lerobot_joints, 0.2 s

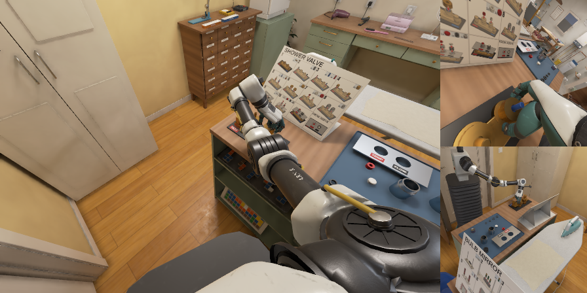R joints 50 16 40 -23 -109 115, 501 -485 69, 1 0 -100, -69 -73 0, 56, tips 15 11 125, 24 82 125, 6 82 126, -10 43 56, -22 41 51. Torso joints 405. Base. Head -25 50. Camera 67 -37 642, 57 -27 -77, -42 -91 0
{"j1.pos": 50.3, "j2.pos": 16.3, "j3.pos": 40.5, "j4.pos": -22.7, "j5.pos": -108.7, "j6.pos": 115.0, "grip.pos": 58, "thumb_x.pos": 14.8, "thumb_y.pos": 10.8, "thumb_z.pos": 124.6, "index_x.pos": 24.2, "index_y.pos": 81.8, "index_z.pos": 125.3, "middle_x.pos": 6.4, "middle_y.pos": 81.7, "middle_z.pos": 125.9, "ring_x.pos": -9.9, "ring_y.pos": 42.5, "ring_z.pos": 56.2, "little_x.pos": -21.9, "little_y.pos": 40.9, "little_z.pos": 51.0, "t1.pos": 405.0, "forward.pos": 0.0, "left.pos": 0.0, "turn_left.pos": 0.0, "pan.pos": -25.0, "tilt.pos": 50.0}

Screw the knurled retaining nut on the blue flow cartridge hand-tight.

{"j1.pos": 40.9, "j2.pos": 17.0, "j3.pos": 56.8, "j4.pos": -24.1, "j5.pos": -105.3, "j6.pos": 97.4, "grip.pos": 67, "thumb_x.pos": 14.8, "thumb_y.pos": 8.0, "thumb_z.pos": 124.6, "index_x.pos": 23.6, "index_y.pos": 85.9, "index_z.pos": 125.3, "middle_x.pos": 6.4, "middle_y.pos": 85.8, "middle_z.pos": 124.9, "ring_x.pos": -9.9, "ring_y.pos": 41.1, "ring_z.pos": 61.2, "little_x.pos": -21.4, "little_y.pos": 40.0, "little_z.pos": 55.0, "t1.pos": 405.0, "forward.pos": 0.0, "left.pos": 0.0, "turn_left.pos": 0.0, "pan.pos": -24.9, "tilt.pos": 50.0}
